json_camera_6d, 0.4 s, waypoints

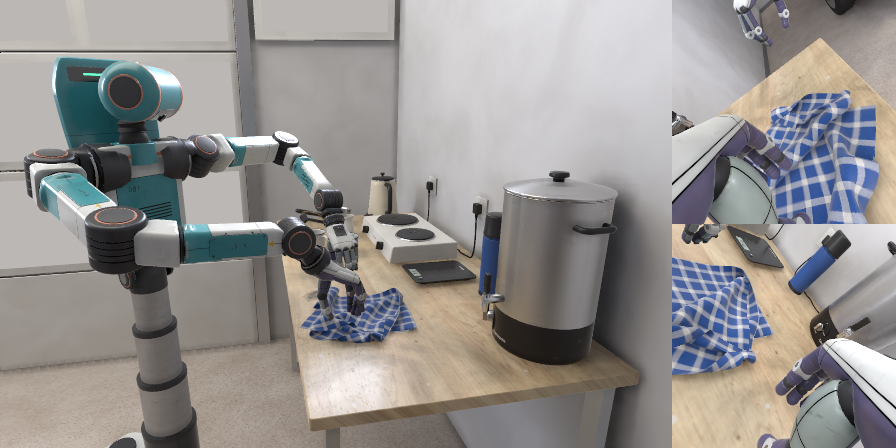R 11 195 961, 6 98 21, 85 -16 50, 40, tips 15 20 122, 21 75 123, 4 75 123, -12 76 120, -27 77 107. L 7 139 1285, 3 96 27, -38 -24 89, 45, tips 15 -18 122, 21 -77 123, 4 -78 123, -12 -78 119, -28 -79 107. Camera 1478, -2 -96 -28
{"right": {"position": [0.011, 0.195, 0.961], "rotation": [-0.525, -0.145, 0.838, 0.849, -0.162, 0.504], "gripper": 0.040, "thumb": [0.015, 0.020, 0.122], "index": [0.021, 0.075, 0.123], "middle": [0.004, 0.075, 0.123], "ring": [-0.012, 0.076, 0.120], "little": [-0.027, 0.077, 0.107]}, "left": {"position": [0.007, 0.139, 1.285], "rotation": [-0.925, 0.126, -0.360, -0.380, -0.244, 0.892], "gripper": 0.045, "thumb": [0.015, -0.018, 0.122], "index": [0.021, -0.077, 0.123], "middle": [0.004, -0.078, 0.123], "ring": [-0.012, -0.078, 0.119], "little": [-0.028, -0.079, 0.107]}}

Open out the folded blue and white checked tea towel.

{"right": {"position": [0.036, 0.209, 1.001], "rotation": [-0.685, -0.017, 0.728, 0.715, -0.206, 0.668], "gripper": 0.039, "thumb": [0.015, 0.021, 0.122], "index": [0.021, 0.075, 0.123], "middle": [0.004, 0.074, 0.123], "ring": [-0.012, 0.076, 0.120], "little": [-0.027, 0.077, 0.107]}, "left": {"position": [-0.021, 0.143, 1.336], "rotation": [-0.824, 0.173, -0.540, -0.567, -0.218, 0.795], "gripper": 0.045, "thumb": [0.015, -0.018, 0.122], "index": [0.021, -0.078, 0.123], "middle": [0.004, -0.078, 0.123], "ring": [-0.012, -0.078, 0.119], "little": [-0.028, -0.080, 0.107]}}
